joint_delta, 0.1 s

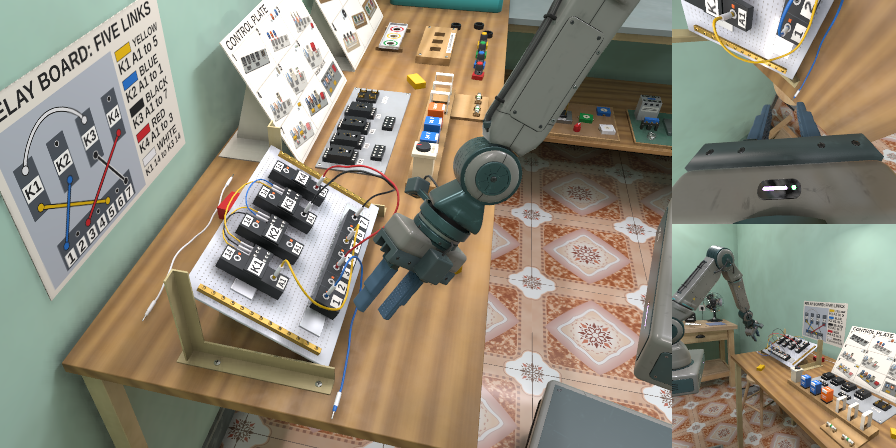R joints -10 32 28 121 10 -7 62, 500 346 137, 39 49 -78, -53 -56 -63, 36. Torso joints 528. Base. Camera 298 831 708, 36 -68 -64, -88 -47 -1

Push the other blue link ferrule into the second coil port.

R525556524417553629554500 B500500500
